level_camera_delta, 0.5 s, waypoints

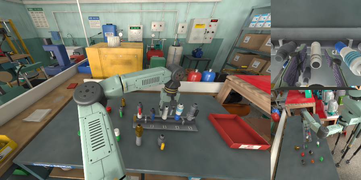R 178 417 416, 0 100 0, 100 0 -6, 46. Base. Camera 515, 0 54 84, 100 0 0

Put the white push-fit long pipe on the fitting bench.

R500500499500500500467 B500500500
